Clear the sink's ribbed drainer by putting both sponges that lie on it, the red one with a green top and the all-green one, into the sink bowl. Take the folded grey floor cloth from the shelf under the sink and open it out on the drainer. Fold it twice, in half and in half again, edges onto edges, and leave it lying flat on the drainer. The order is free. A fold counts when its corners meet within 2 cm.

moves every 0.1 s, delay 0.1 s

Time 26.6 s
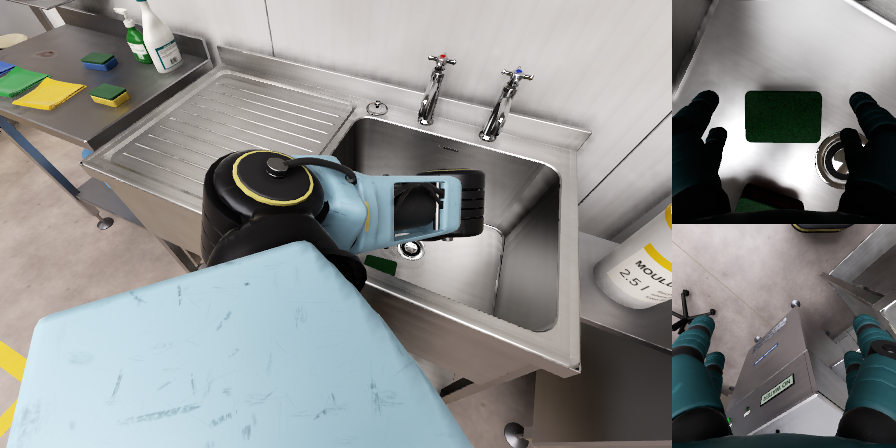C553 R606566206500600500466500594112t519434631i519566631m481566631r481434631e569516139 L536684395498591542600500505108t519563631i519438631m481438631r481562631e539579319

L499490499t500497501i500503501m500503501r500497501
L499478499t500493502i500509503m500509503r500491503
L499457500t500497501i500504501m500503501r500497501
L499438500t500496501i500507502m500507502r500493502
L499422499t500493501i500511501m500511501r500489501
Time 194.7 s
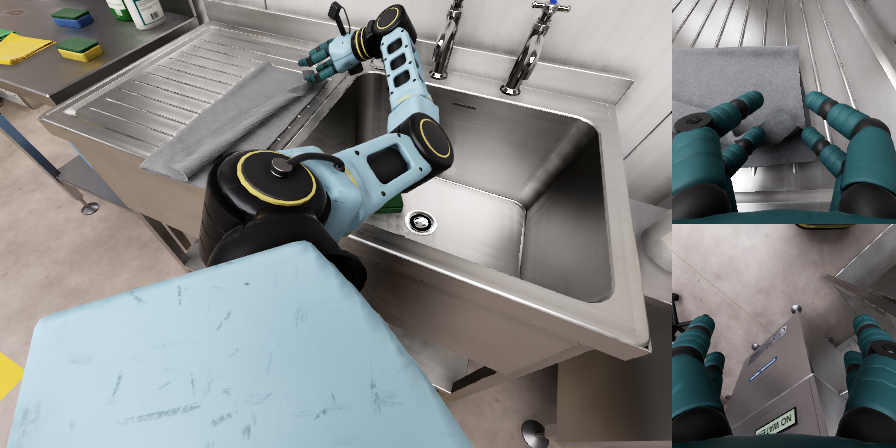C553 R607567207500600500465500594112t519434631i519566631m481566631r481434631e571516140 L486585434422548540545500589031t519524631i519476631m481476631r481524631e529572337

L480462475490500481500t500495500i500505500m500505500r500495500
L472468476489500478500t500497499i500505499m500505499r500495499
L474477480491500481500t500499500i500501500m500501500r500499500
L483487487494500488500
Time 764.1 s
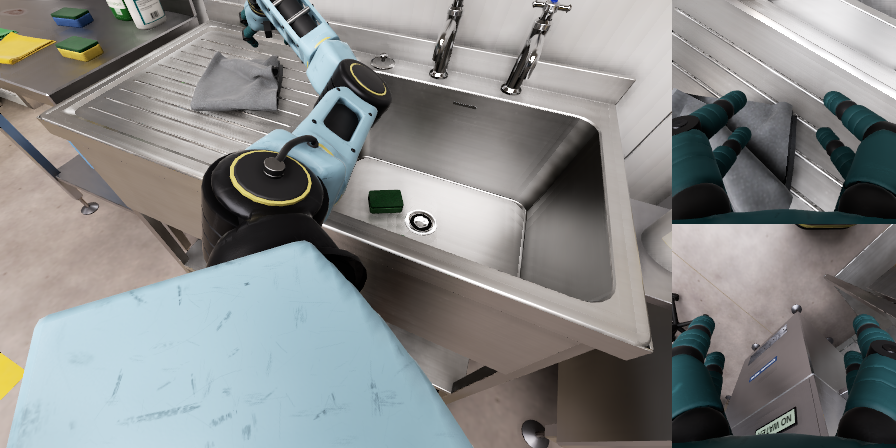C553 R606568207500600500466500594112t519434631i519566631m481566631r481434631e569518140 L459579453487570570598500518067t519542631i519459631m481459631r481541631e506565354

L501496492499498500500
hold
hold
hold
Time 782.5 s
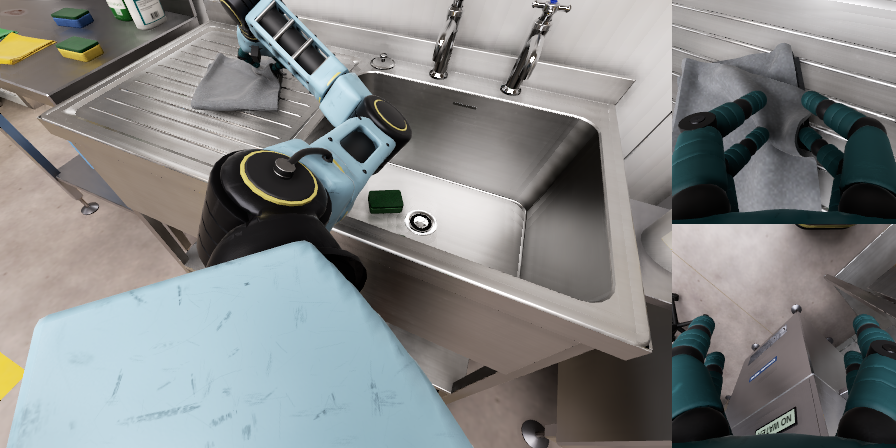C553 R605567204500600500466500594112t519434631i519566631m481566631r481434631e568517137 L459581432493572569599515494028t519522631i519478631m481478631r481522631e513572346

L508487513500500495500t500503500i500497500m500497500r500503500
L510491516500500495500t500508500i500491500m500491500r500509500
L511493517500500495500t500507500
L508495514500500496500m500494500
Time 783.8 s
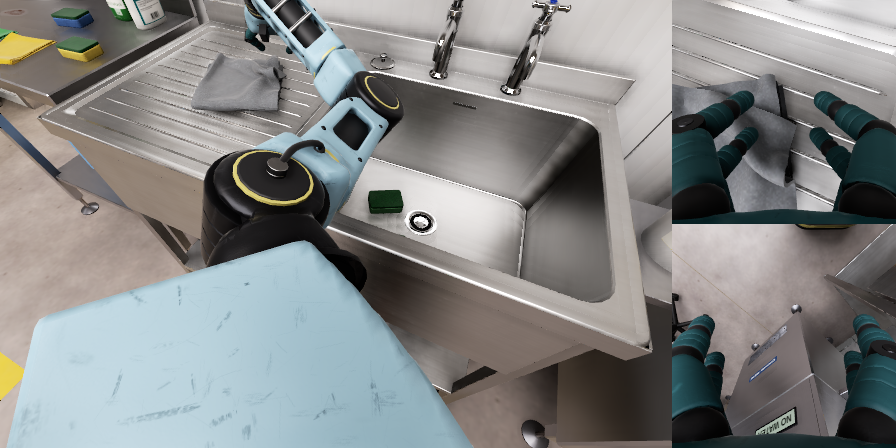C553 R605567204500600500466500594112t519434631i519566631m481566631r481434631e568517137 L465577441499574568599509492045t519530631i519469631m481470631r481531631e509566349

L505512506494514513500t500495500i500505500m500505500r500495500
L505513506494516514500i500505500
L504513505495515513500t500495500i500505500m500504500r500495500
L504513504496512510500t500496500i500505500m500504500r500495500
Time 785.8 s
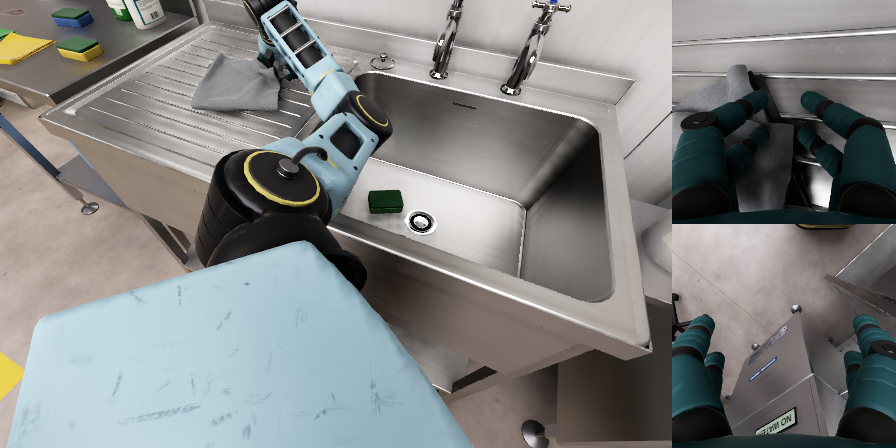C553 R605567204500600500466500594112t519434631i519566631m481566631r481434631e568517137 L467594444498580560591527468026t519521631i519479631m481479631r481521631e506573348

hold
L499500499500500498500
L499501499499499496500
L498501499498499494500
L498502499498499493500
L498502499498500494500m500501500
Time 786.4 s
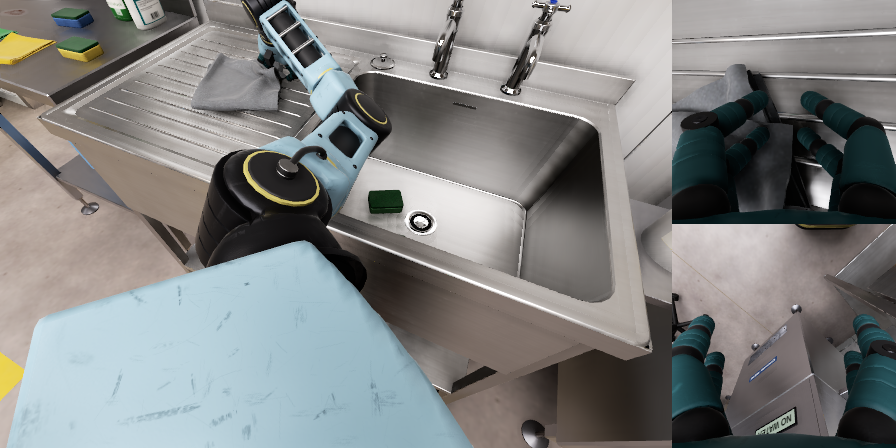C553 R605567204500600500466500594112t519434631i519566631m481566631r481434631e568517137 L467594444500580559592523468026t519521631i519479631m481478631r481521631e505572349

hold
L499501499499500498500
L500499499500500501500
L500499500501500502500r500502501
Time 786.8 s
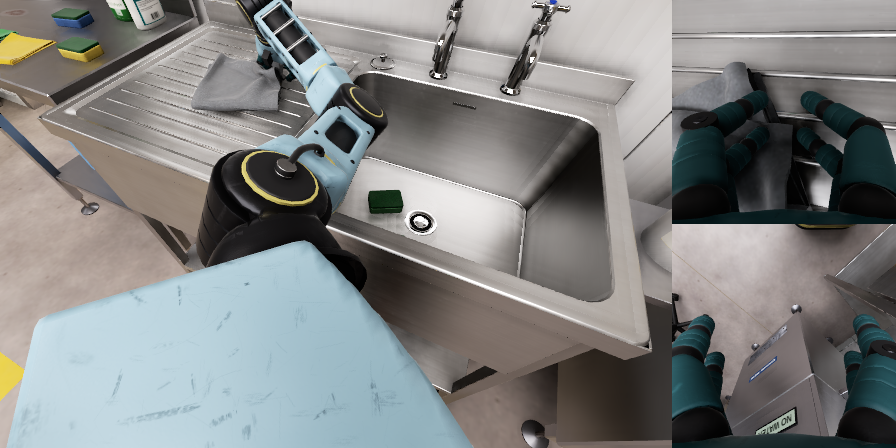C553 R605567204500600500466500594112t519434631i519566631m481566631r481434631e568517138 L467594444503581558593519468026t519521631i519479631m481478631r481520631e504571350

hold
Lr500501501
hold
Lm500501500
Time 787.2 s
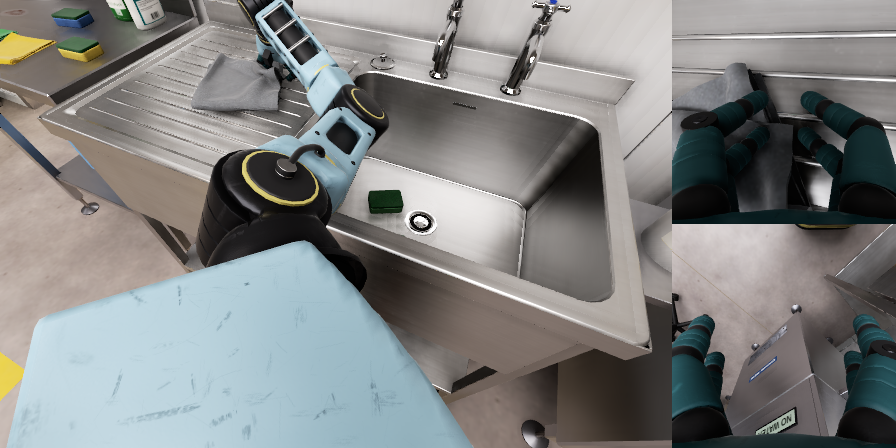C553 R605567204500600500466500594112t519434631i519566631m481566631r481434631e568517138 L467594444502581559592521468026t519521631i519479631m481479631r481521631e505571350

L500501499r500500499
L500500499501502502500
L500500498502505503500
L500498497503509504500
L499498495504513505500
L498498494504517504500
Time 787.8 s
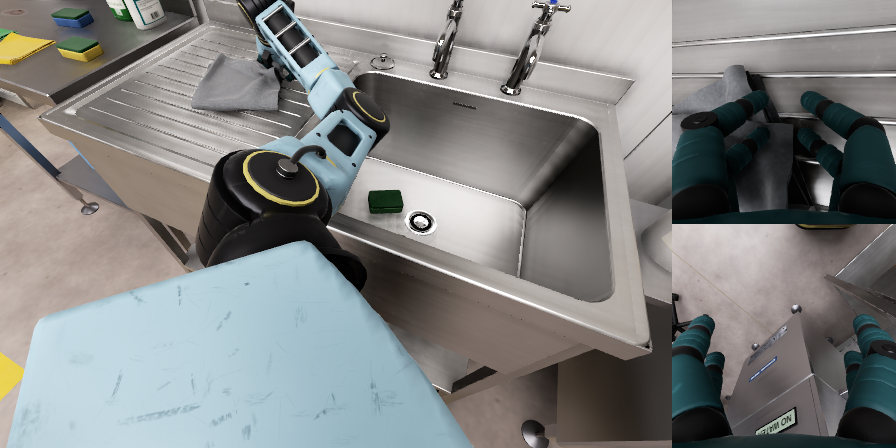C553 R605567204500600500466500594112t519434631i519566631m481566631r481434631e568517138 L467594443503579561589526462026t519521631i519479631m481479631r481521631e505573349

L498499493503519503500
L497499492502520501500
L497500492502519500500
L498500493501515500500e488504502
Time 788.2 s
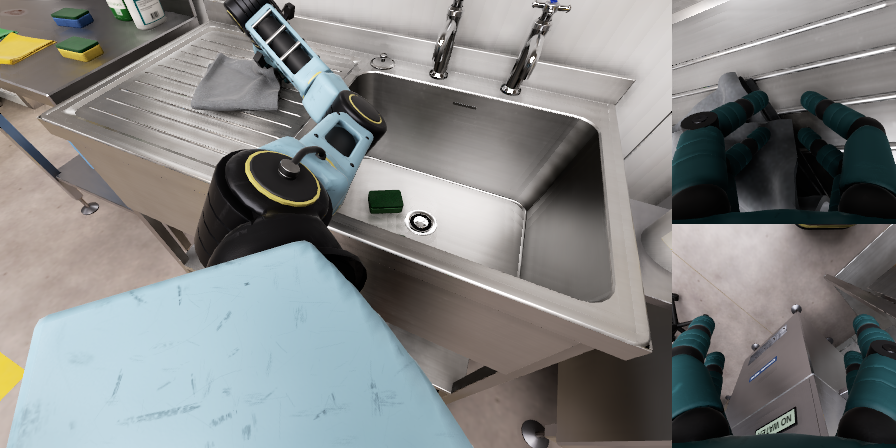C553 R605567204500600500466500594112t519434631i519566631m481566631r481434631e568517137 L467594441514578561578529445026t519521631i519479631m481479631r481521631e503573349

L498500495501510500500m500501499r500500501e488508501
L499500497500506500500e491508499
hold
hold
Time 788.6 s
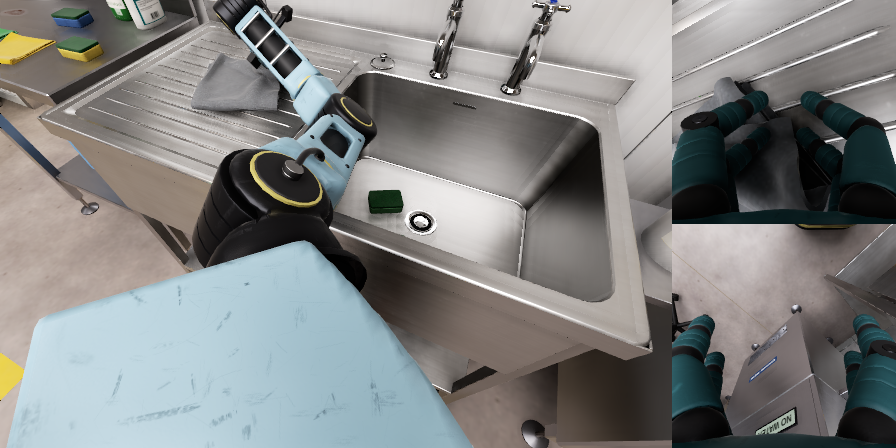C553 R606567204500600500466500594112t519434631i519566631m481566631r481434631e569517138 L467594440519577560573530438026t519521631i519479631m481479631r481520631e500575350

Lr500502501
hold
Lm500500501
Lr500503501
L499499499
L499498499500499500500
L498497498r500504501
L498495497500498500500r500504500
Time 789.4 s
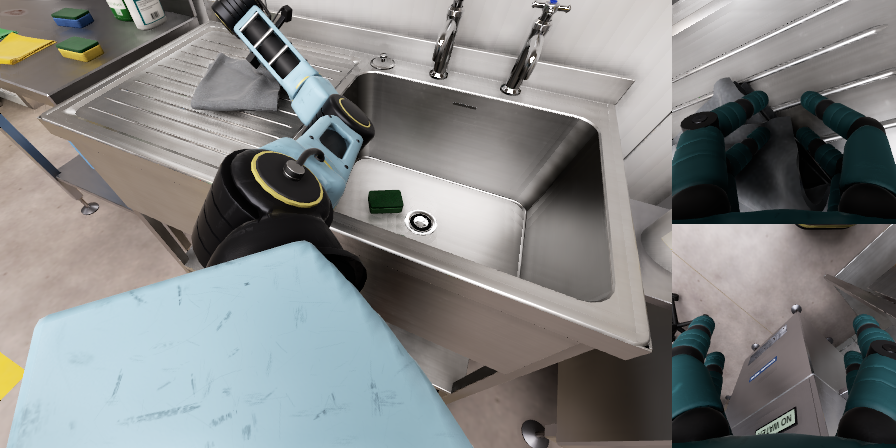C553 R605567205500600500466500594112t519434631i519566631m481566631r481434631e568517138 L466594440520578560573530438026t519521631i519479631m481479631r481520631e500575350

L498494495500498499500
L498493495500497499500r500500499
L498495495r500498500
L498498497501498500500r500498500
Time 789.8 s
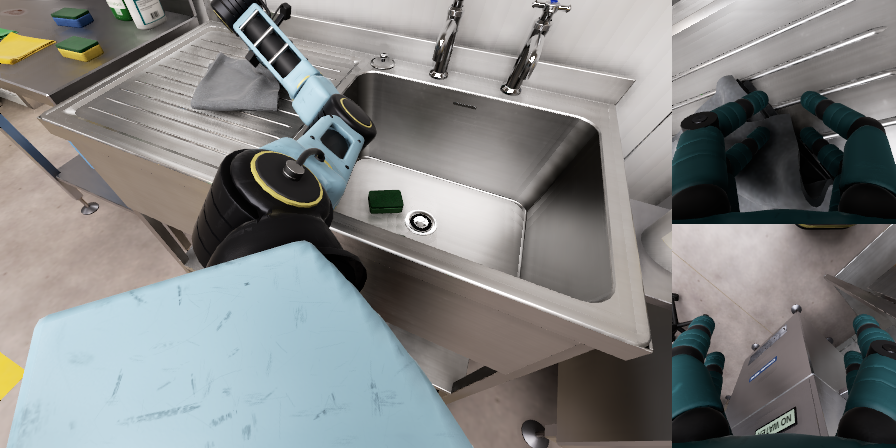C553 R606569207500600500466500594112t519434631i519566631m481566631r481434631e569518140 L465594441518577561575529440026t519521631i519479631m481479631r481523631e501577352

L499502498
L499504499
hold
L499502499
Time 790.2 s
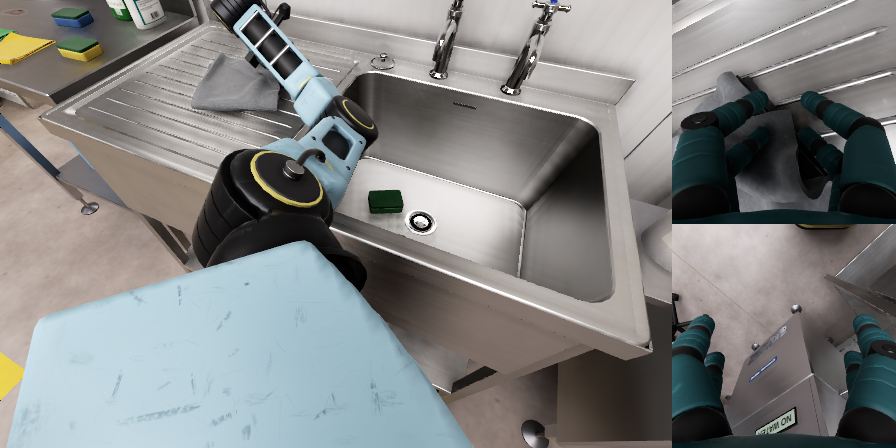C553 R606569207500600500466500594112t519434631i519566631m481566631r481434631e569518140 L465594441518577561575530441026t519521631i519479631m481479631r481521631e501577351

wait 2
L500500499
hold
Lm500499500
Lm500499499
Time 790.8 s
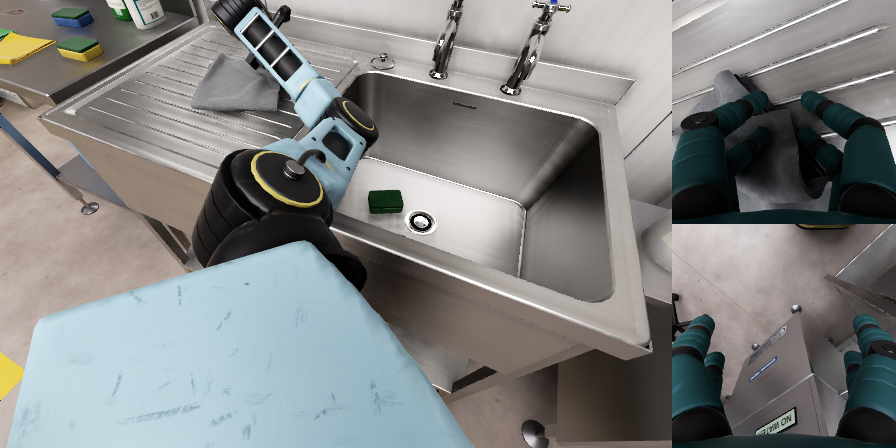C553 R606569207500600500466500594112t519434631i519566631m481566631r481434631e569518140 L465595441517577561575530441026t519521631i519479631m481479631r481521631e501577351

L499499499
L496497501
L492495504t500495500i500506500m500504500r500495500
L492495504
Lt500494500i500506500r500494500
Lt500494500i500506500m500504501r500494500
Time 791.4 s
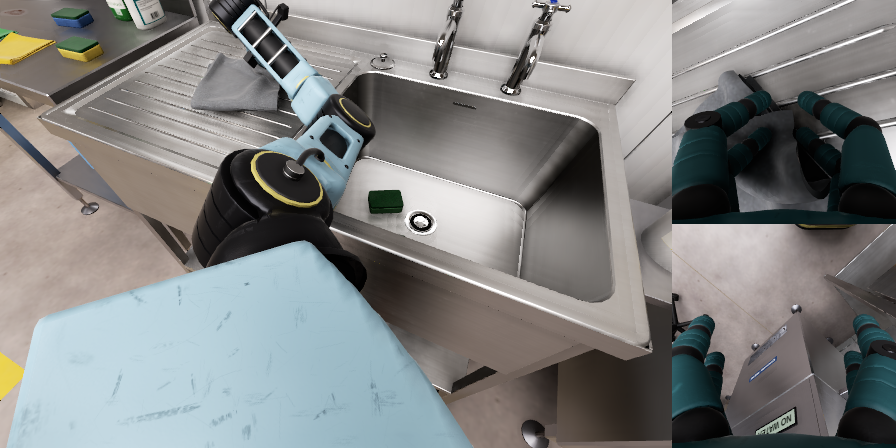C553 R605567204500600500466500594112t519434631i519566631m481566631r481434631e568517137 L464593440518577561575530441017t519517631i519484631m481482631r481518631e499574350

Lt500494500i500506500m500504501r500494500
Lt500494500i500506500m500504500r500494500
Lt500494500i500506500m500506500r500494500
Lt500494500i500506500m500506500r500494500
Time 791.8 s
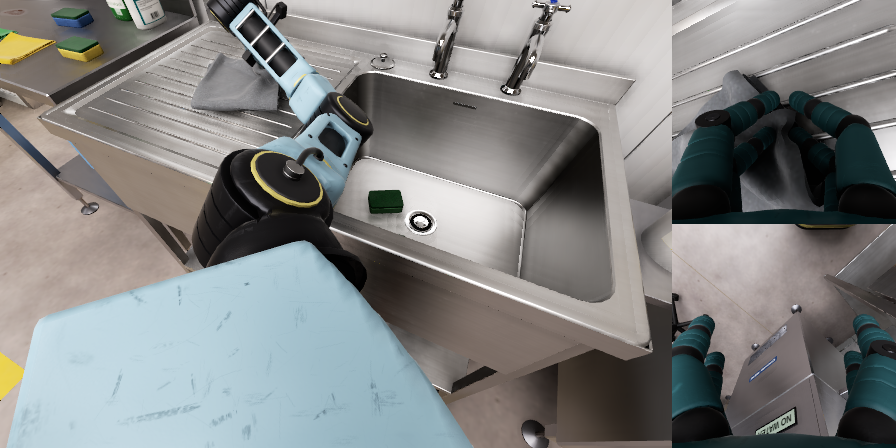C553 R606569207500600500466500594112t519434631i519566631m481566631r481434631e569518140 L463594442517577561575530441003t519510631i519490631m481486631r481511632e499576352

Lt500494500i500506500m500506500r500494500
L500498499t500494499i500506499m500507499r500493499
L500497499500499499500t500494499i500507499m500508499r500492499
L500495499500498499500t500496499i500505498m500504498r500493498
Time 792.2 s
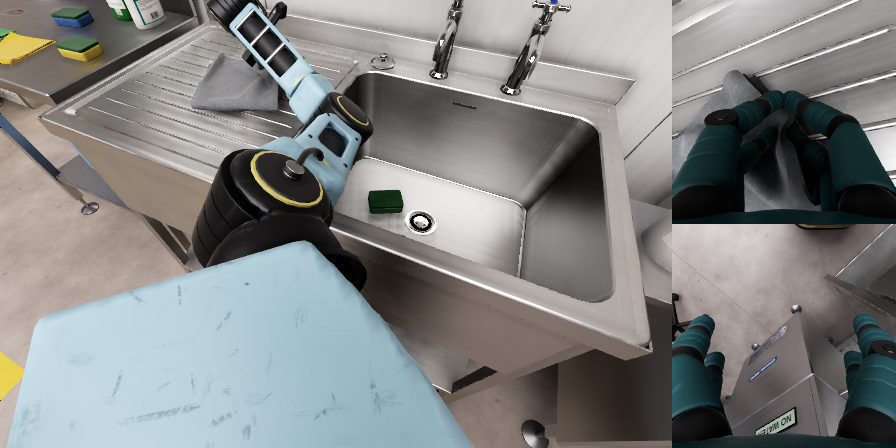C553 R606569207500600500466500594112t519434631i519566631m481566631r481434631e569518140 L463594442517577561575530441000t519505632i519493633m481488633r481509633e499576353

L500492500500497499500t500493497i500510495m500511495r500490495
L500490500500497498500t500489494i500518491m500518491r500483491
L500488500500496498500t500484492i500524487m500525488r500477488
L499488500500493496500t500484492i500524487m500525488r500477488
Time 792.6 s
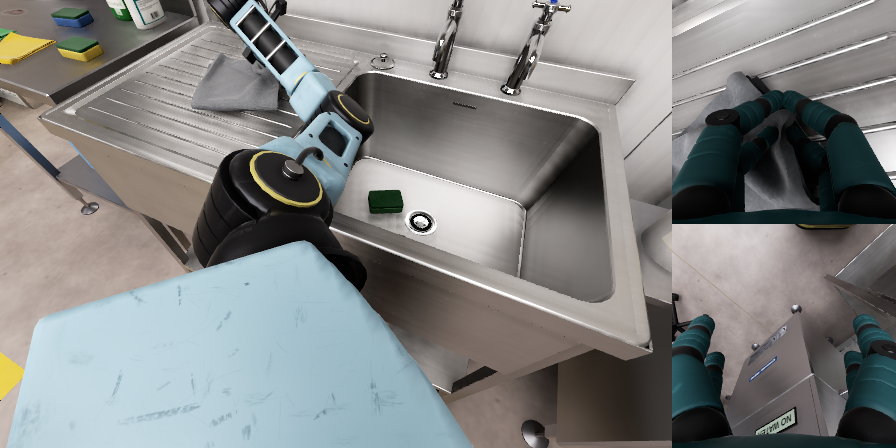C553 R606569207500600500466500594112t519434631i519566631m481566631r481434631e569518140 L463592443517577562577528444000t519504632i519493633m481488632r481507632e499575353

L499487500501489495500
L499487501502485493500t500485492r500477487
L499487502502483493500
L499489502502485494500
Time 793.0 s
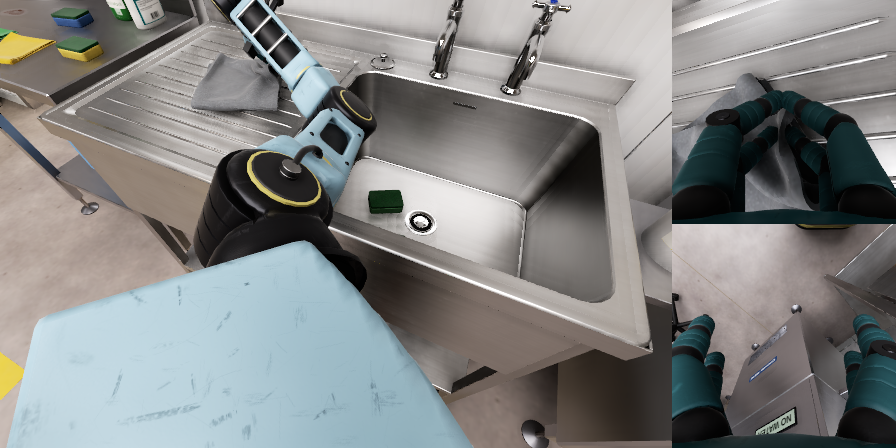C553 R606569207500600500466500594112t519434631i519566631m481566631r481434631e569518140 L463588443513576564585524453000t519504632i519494633m481489632r481507632e501574353

L499491501502488495500
hold
hold
hold
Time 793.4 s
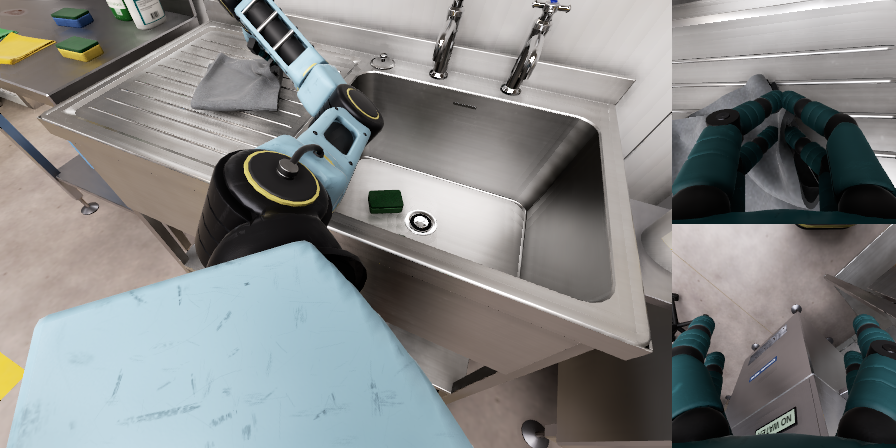C553 R605567204500600500466500594112t519434631i519566631m481566631r481434631e568517137 L463584442510574567591521464000t519504632i519494633m481489633r481507632e503571350

hold
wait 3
L499499500500499500500
L498498503500498499500
L497497507501496497500
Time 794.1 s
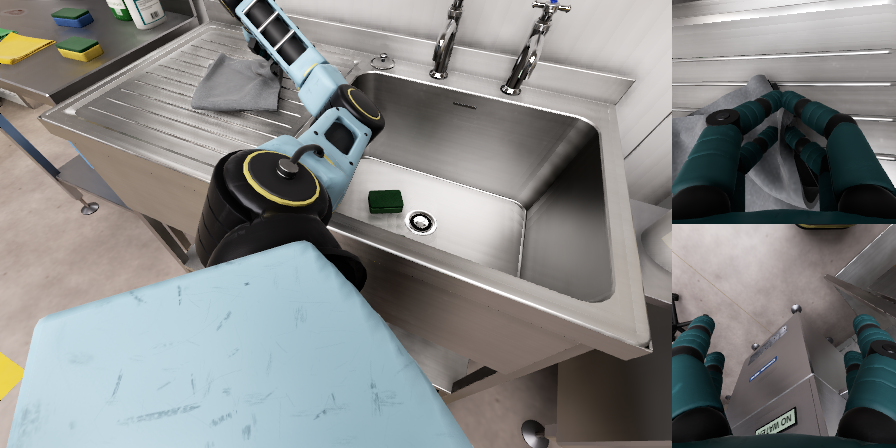C553 R606569207500600500466500594112t519434631i519566631m481566631r481434631e569518140 L463586444509574567592520466000t519504632i519494633m481489633r481507632e503573353

L496496510502495495500
L495496513503493494500
L494497515504492494500
L494499515504492494500
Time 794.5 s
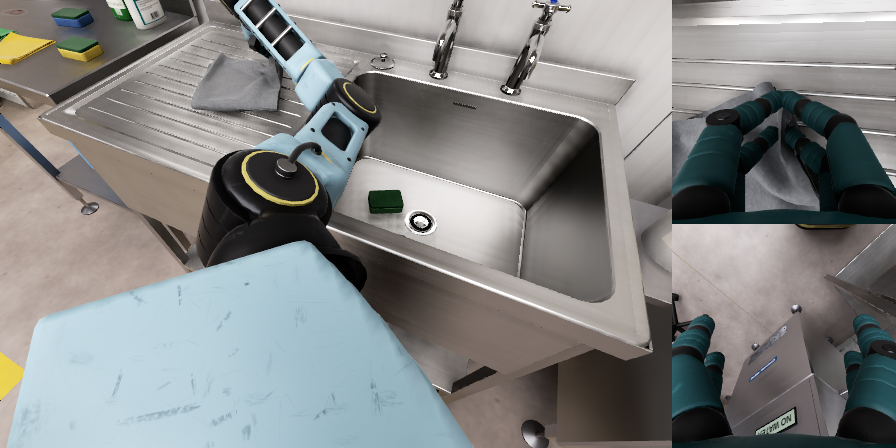C553 R606569207500600500466500594112t519434631i519566631m481566631r481434631e569518140 L461585448508572569595516472000t519504632i519494633m481489633r481507632e501571354

L495501514504493494500
L495503513503494495500
L496504511503495495500
L497504511503495496500
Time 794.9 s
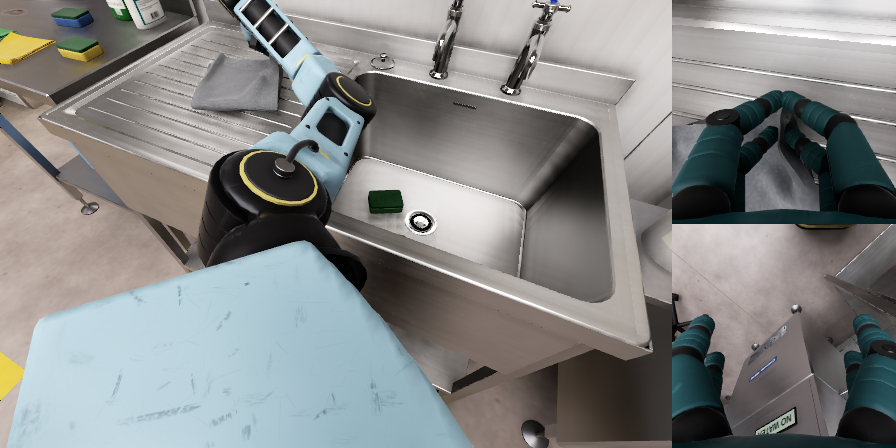C553 R606569207500600500466500594112t519434631i519566631m481566631r481434631e569518140 L460586453508569572597511479000t519504632i519494633m481489632r481507632e499569355

L497504509503495496500
L498504507502496497500e500494502
L498503505e502490502
Le502493501
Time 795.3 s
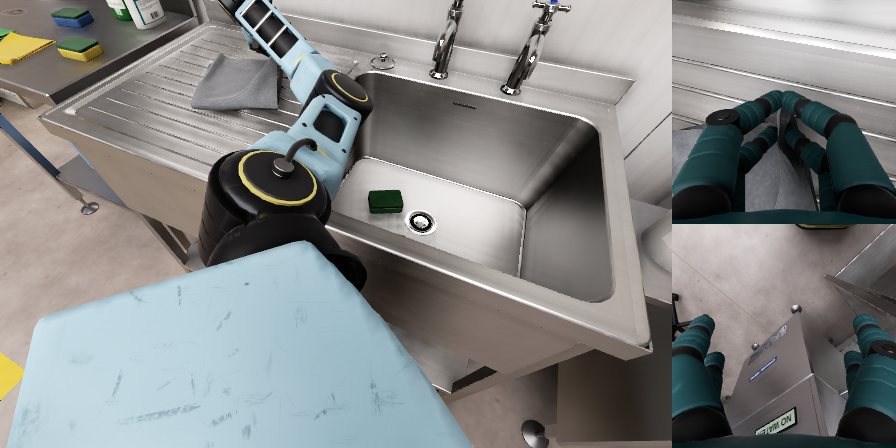C553 R606569207500600500466500594112t519434631i519566631m481566631r481434631e569518140 L459587456507567574598508484000t519504632i519494633m481489632r481507632e499568355

L499500500501499499500
L499499499
hold
L500499499500500500500
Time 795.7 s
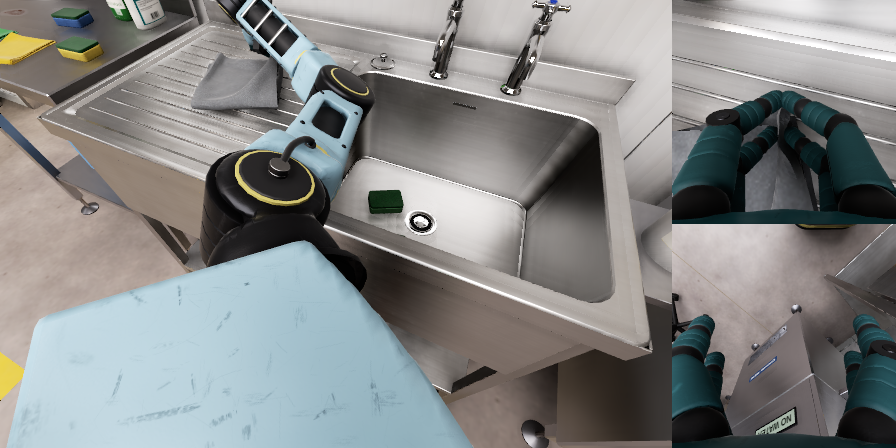C553 R606569207500600500466500594112t519434631i519566631m481566631r481434631e569518140 L459588457507567574599507485000t519504632i519494633m481489632r481507632e499567355

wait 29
L499500499
L499501500
L498503502
L498504503
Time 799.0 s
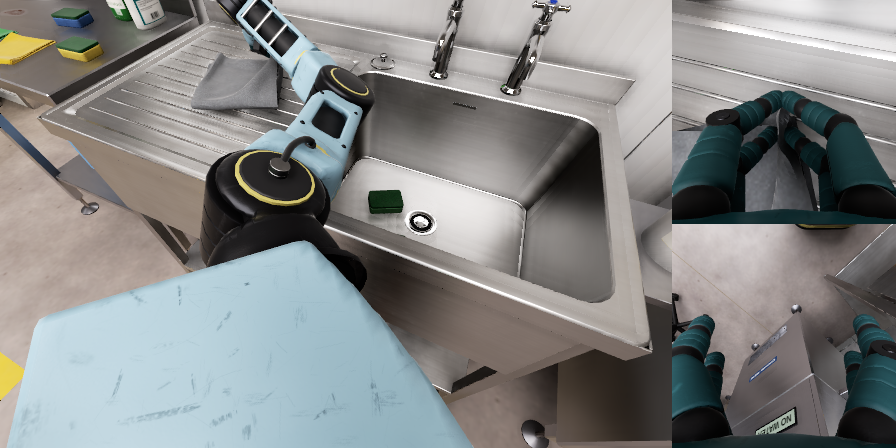C553 R606569207500600500466500594112t519434631i519566631m481566631r481434631e569518140 L459588457507567574599507485000t519504632i519494633m481489632r481507632e499567355

L498504503
L499503502
hold
L499500499
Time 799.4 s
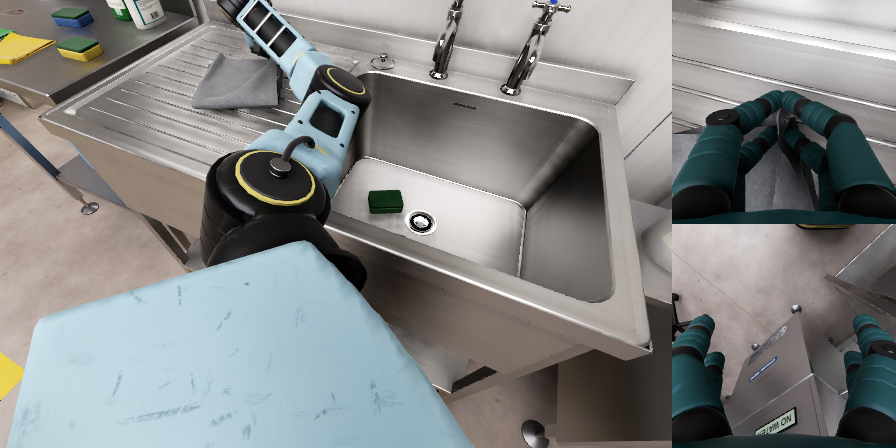C553 R606569207500600500466500594112t519434631i519566631m481566631r481434631e569518140 L459590458507567574599507484000t519504632i519494633m481489632r481507632e498567355

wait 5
Lm500524488r500478488
Lt500493495i500515491m500516492r500486492
Lt500507499i500499497m500502497r500502498
Lt500516500i500487499m500491499r500513499
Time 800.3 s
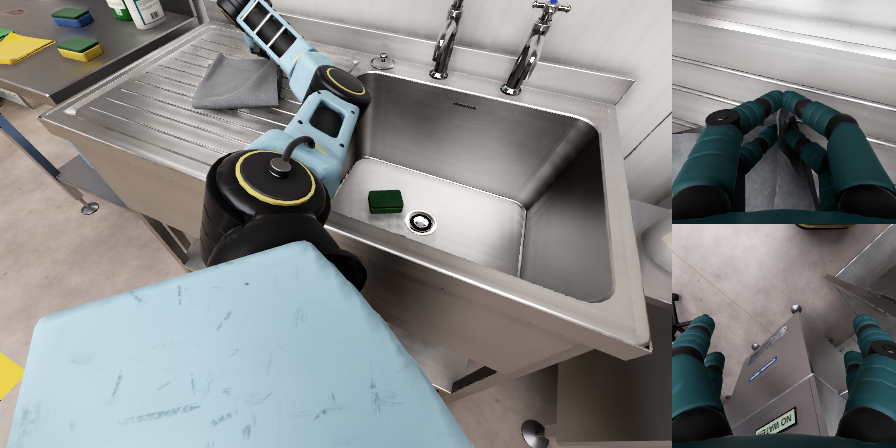C553 R606569207500600500466500594112t519434631i519566631m481566631r481434631e569518140 L459590458507567574599507485000t519506631i519494631m481489632r481508632e498567355

Lt500515500i500485500m500489499r500514499
Lr500513499
Lm500495500r500506500
Lm500499500r500502500
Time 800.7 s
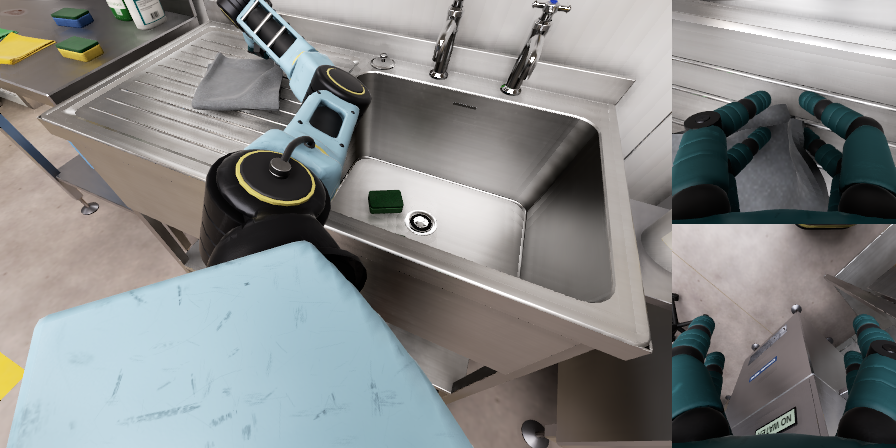C553 R606569207500600500466500594112t519434631i519566631m481566631r481434631e569518140 L459590458507567574599507485024t519521631i519480631m481479631r481522631e498567355

hold
L499497499
L499495499t500504500i500496500m500497500r500503500
L499491498
L498487497m500497500
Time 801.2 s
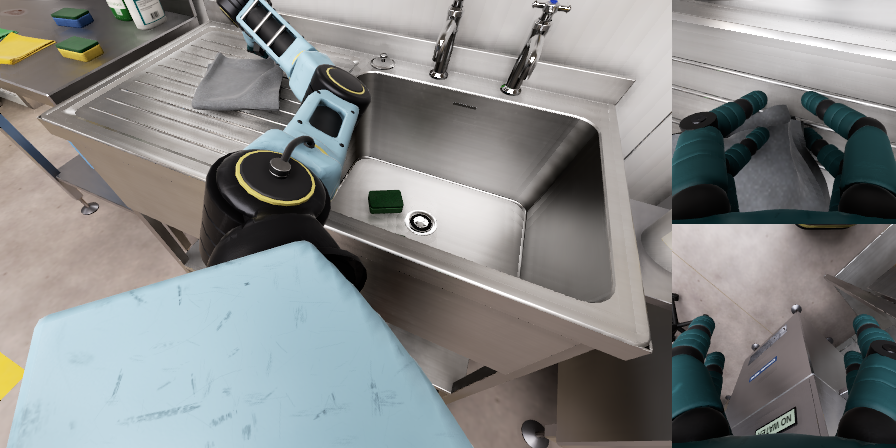C553 R606569207500600500466500594112t519434631i519566631m481566631r481434631e569518140 L459589458507567574599507485031t519524631i519477631m481477631r481524631e498567356

L496485496
L495485494500499499500t500505500i500494500m500494500r500506500
L493486493499497498500t500505500m500494500
L492486493499494498500t500505500m500494500r500505500
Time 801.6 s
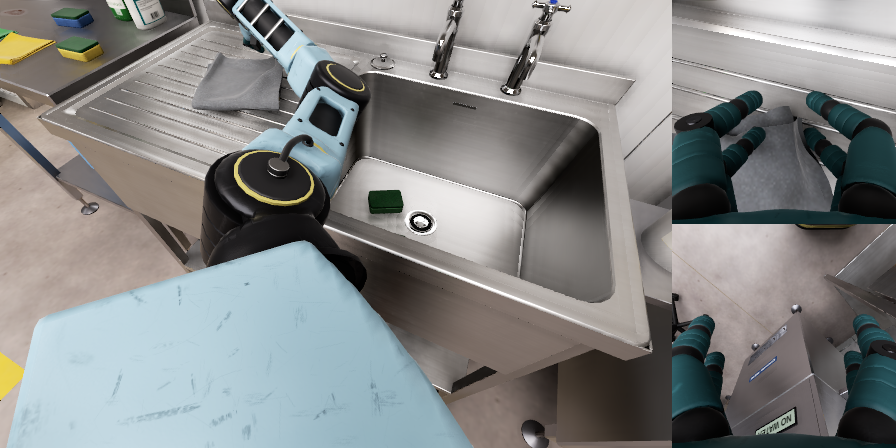C553 R606569207500600500466500594112t519434631i519566631m481566631r481434631e569518140 L458585457506567574599506486040t519528631i519472632m481472631r481528631e498565356

L491486492498492497500t500507500i500492500m500492500r500508500
L490486491498492497500i500494500m500494500r500506500
L489485490498492497500t500510500i500489500m500490500r500510500
L488485490498492497500t500505500i500495500m500495500r500505500
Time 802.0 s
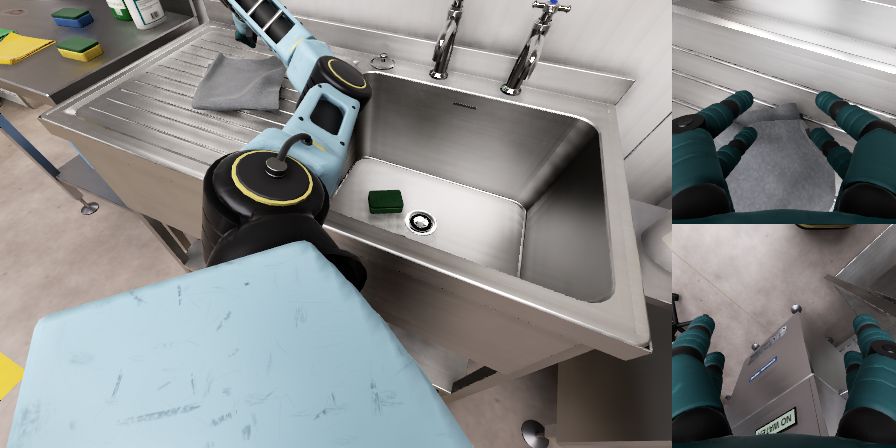C553 R606569207500600500466500594112t519434631i519566631m481566631r481434631e569518140 L455581454502569573600503494055t519536631i519464632m481465631r481536631e498564356

L487485490498491498500t500512500i500488500m500487500r500513500
L488486490498492498500r500510500
L490489492498493498500
L493491494
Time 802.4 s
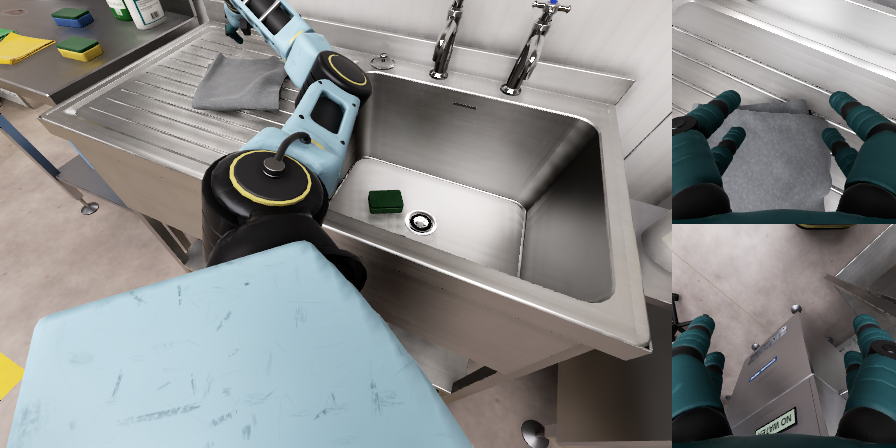C553 R606569207500600500466500594112t519434631i519566631m481566631r481434631e569518140 L451577452498570571600501502077t519547631i519454632m481453631r481547631e498562356

L495495496
L497497497
hold
hold
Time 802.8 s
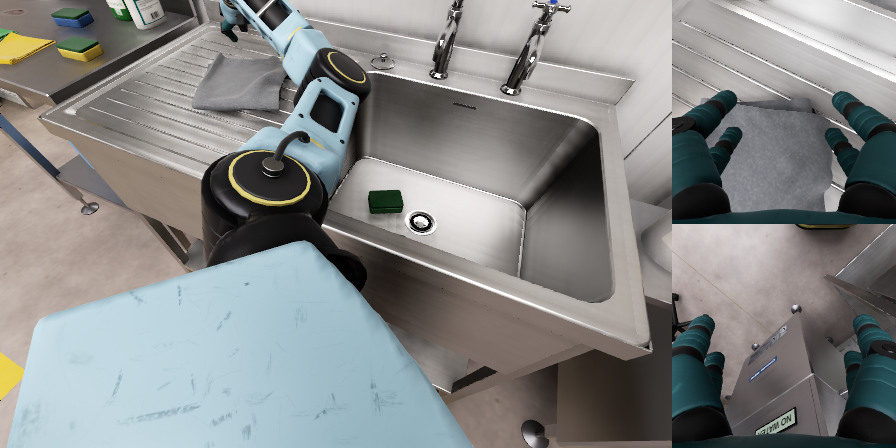C553 R606569207500600500466500594112t519434631i519566631m481566631r481434631e569518140 L450576451497571571600500504079t519548631i519453632m481452631r481548631e497562356

hold
L497500499500499500500t500498500i500502500m500503500r500496500
L493501501501499500500t500493500i500509500m500510500r500489500
L485503503502498500500t500499500i500501500m500501500r500498500
L478505504503497500500t500494500i500508500m500508500r500492500
L473507506503497500500t500496500i500503500m500503500r500498500
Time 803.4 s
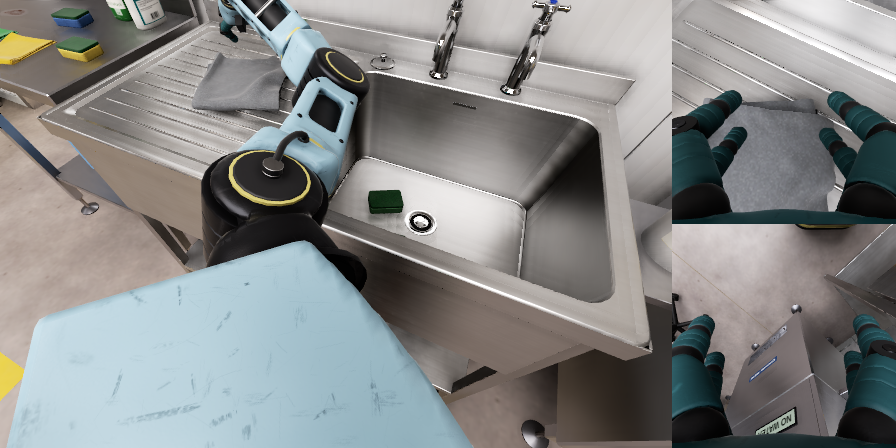C553 R606569207500600500466500594112t519434631i519566631m481566631r481434631e569518140 L447576452496570571600500506071t519544631i519457632m481457631r481542631e495562357

L470508506503496500500i500505500m500506500r500494500
L468508507504496500500t500496500r500497500
L467508507504496501500i500504500m500505500r500495500
L467508507504496501500t500492499i500512498m500511498r500488498
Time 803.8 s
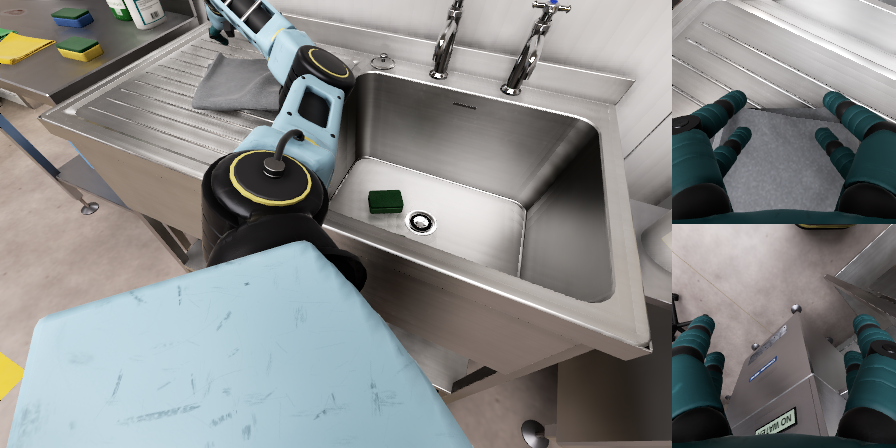C553 R606569207500600500466500594112t519434631i519566631m481566631r481434631e569518140 L438579454493568573600500510061t519539631i519462632m481462631r481537631e489561358

L468508507504496501500t500490500i500509500m500505500r500495500
L469508507504496500500t500495500i500505500m500505500r500495500
L471507506504496500500t500496500i500503500m500503500
L476505504t500497499i500506499m500507499r500493499
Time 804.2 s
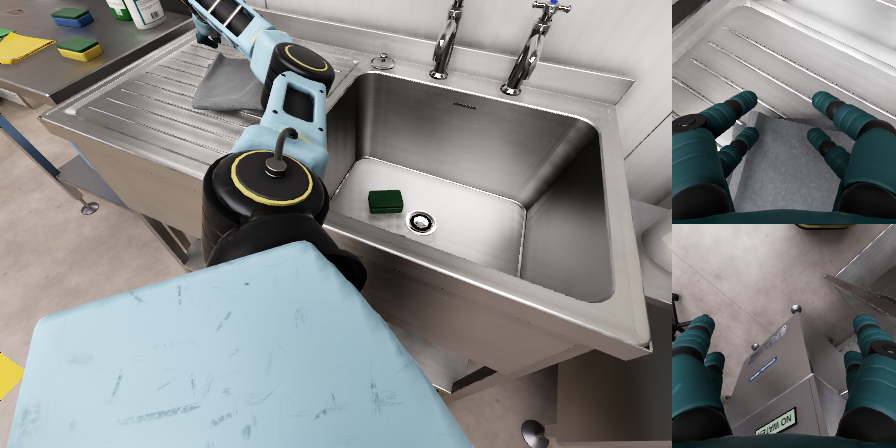C553 R606569207500600500466500594112t519434631i519566631m481566631r481434631e570518140 L428582457490565575599500514044t519530631i519470631m481469631r481530631e482560358

L483503503t500499500i500501500m500501500r500500501
L490501501t500495499i500508498m500508499r500493499
Lt500500501i500499501m500499501r500502501
Li500498500
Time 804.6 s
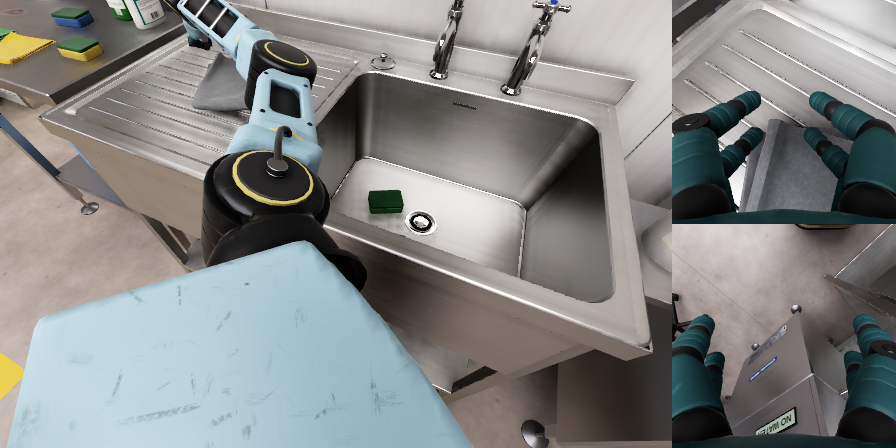C553 R606569207500600500466500594112t519434631i519566631m481566631r481434631e570518140 L423583458488563576599500515035t519527630i519475630m481475630r481525631e478559358

hold
Li500498500m500498500
hold
Lt500499500r500500499
L499501499
L499504499m500501500r500499500
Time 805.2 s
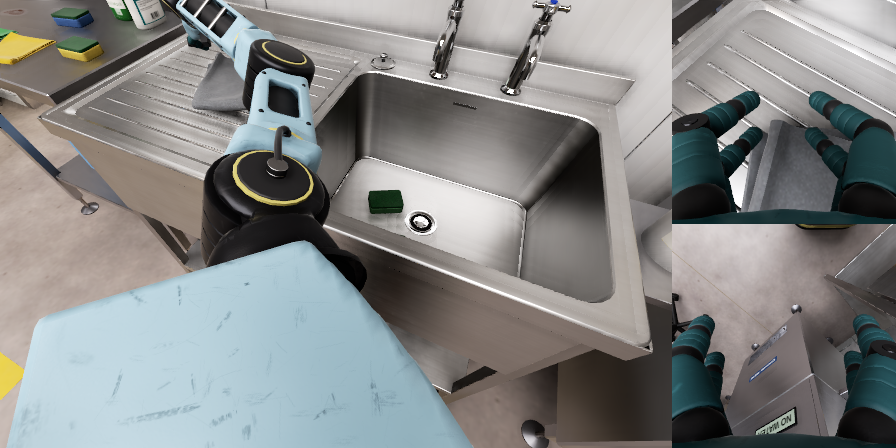C553 R606569207500600500466500594112t519434631i519566631m481566631r481434631e570518140 L423583458488563576599500516039t519528631i519472631m481472631r481528631e478559358

L498507500501499500500t500496499i500506499m500507499r500493499
L497510501t500497500i500503500m500503500r500497500
L497513502t500494499i500507499m500507499r500494499
L496513502t500500501i500500501m500499500r500501500
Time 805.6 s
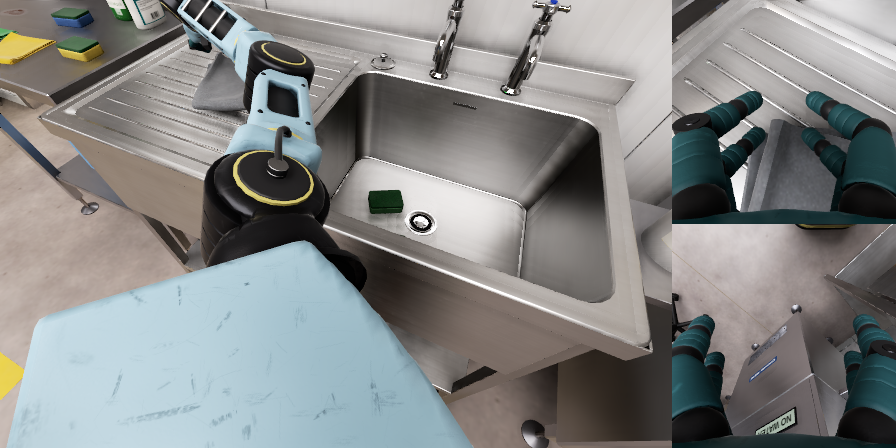C553 R606569207500600500466500594112t519434631i519566631m481566631r481434631e570518140 L422586459488563577599500516033t519525631i519476631m481476631r481524630e477560358

L497511501t500501500m500499500
L498508500r500502501
L499505499
L499502499i500499500
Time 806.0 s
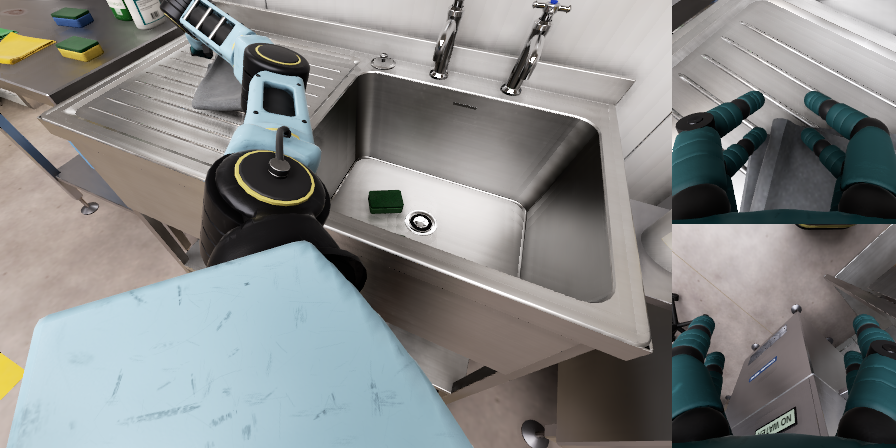C553 R606569207500600500466500594112t519434631i519566631m481566631r481434631e570518140 L422590460488563577599500516032t519525631i519476631m481476631r481525631e476560358

hold
hold
hold
L499500499500501501500
L499501499
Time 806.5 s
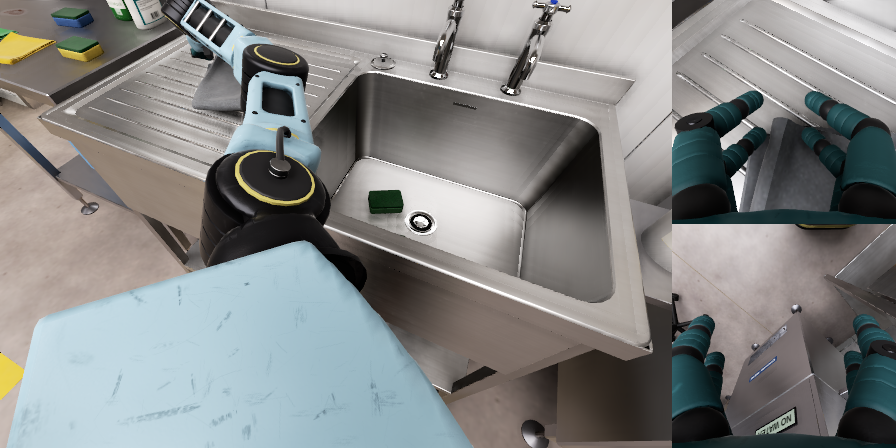C553 R606569207500600500466500594112t519434631i519566631m481566631r481434631e570518140 L422590460487563577599500516033t519525631i519475631m481476631r481525631e476560358

hold
hold
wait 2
Lt500495500i500506500m500504500r500495500
hold
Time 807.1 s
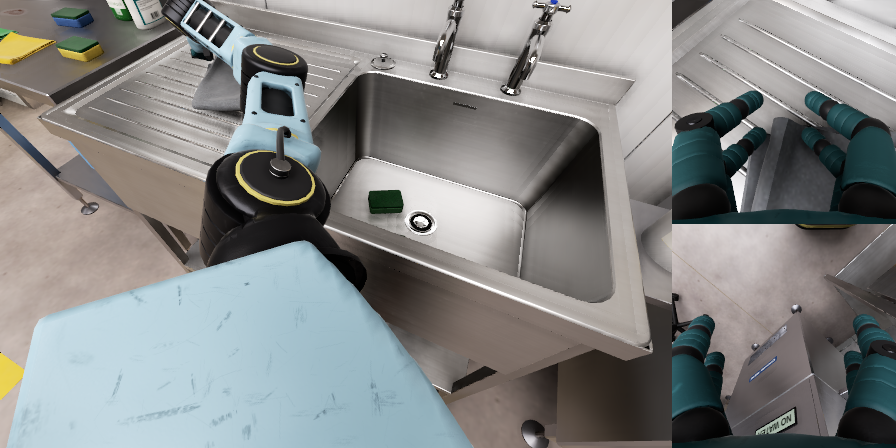C553 R606569207500600500466500594112t519434631i519566631m481566631r481434631e570518140 L421591460488563577599501516033t519525631i519475631m481476631r481525631e476560358

Lt500495500i500506500m500504500r500495500
Lt500495500i500506500m500504500r500495500
Lt500495500i500506500m500504500r500495500
Lt500495500i500506500m500504500r500495500
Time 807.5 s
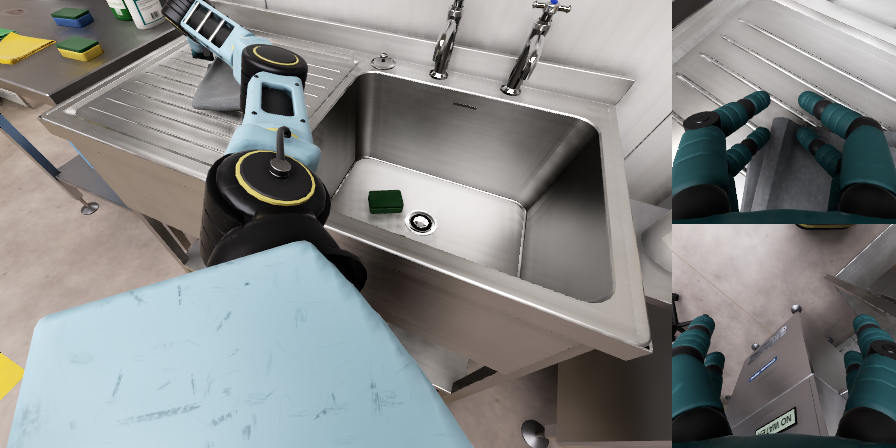C553 R606569207500600500466500594112t519434631i519566631m481566631r481434631e570518140 L421591460488563577599501516019t519518631i519483631m481481631r481519631e476560358

Lt500495500i500506500m500504500r500495500
Lt500495500i500506500m500504500r500495500
Lt500495500i500506500m500504500r500495500
Lt500495500i500506500m500504500r500495500
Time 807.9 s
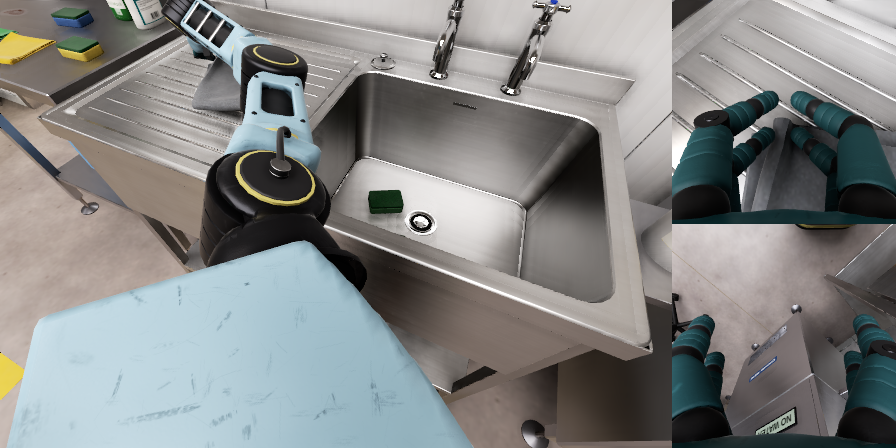C553 R606569207500600500466500594112t519434631i519566631m481566631r481434631e570518140 L421591460488563577599501516005t519511631i519490631m481485631r481513631e476560358

Lt500495500i500506500m500504500r500495500
Lt500495500i500506500m500504500r500494500
L499498498t500495500i500506500m500505500r500494500
L499498498500500499500t500494500i500506499m500505500r500493500
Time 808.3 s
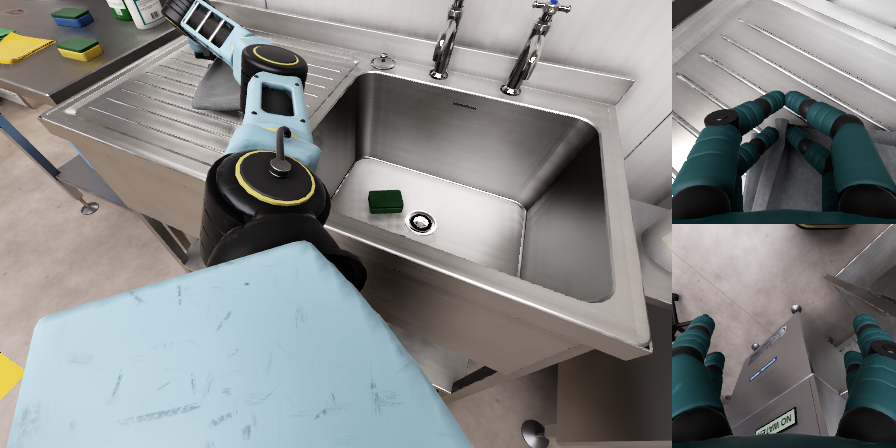C553 R606569207500600500466500594112t519434631i519566631m481566631r481434631e570518140 L421591460488563577599501516000t519507632i519494632m481487631r481509632e476560358

L499497498t500493499m500507499r500492499
Lm500508499
Lt500494497i500509496m500507497r500492496
Lt500490495i500516493m500514494r500485493
